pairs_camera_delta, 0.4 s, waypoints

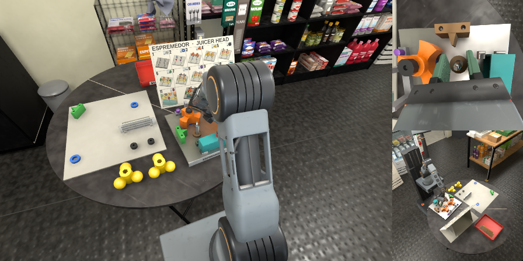R 112 -56 818, 52 27 81, 54 63 -56, 36. Base. Head -20 49. Camera 665, 0 -66 -75

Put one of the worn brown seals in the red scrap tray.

position x=+18 y=-60 z=-80 rotation rx=+0.0 ry=+0.3 rz=+0.3 grip=-10 | base forward=+0 left=+0 turn_left=+0.0 | head pan=-0.2 tilt=+0.0
